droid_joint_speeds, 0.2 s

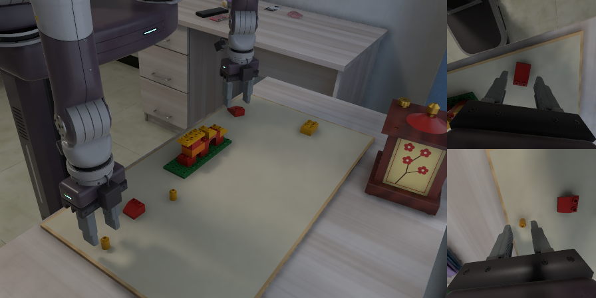R joints 15 32 49 95 -2 4 -14, 347 -269 58, 0 0 -100, -1 100 0, 37. L joints 30 10 81 90 -78 0 21, 250 300 52, -1 0 -100, 44 90 0, 53. Torso joints 742. Base. Camera 791 -567 583, -46 69 -57, 81 58 5

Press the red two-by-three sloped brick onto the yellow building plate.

[0.00, 0.00, 0.00, 0.00, 0.00, 0.00, 0.00, 0.60, 0.01, 0.02, 0.15, -0.17, 0.00, 0.00, -0.01, 0.44, 0.000, 0.000, 0.000, 0.00]
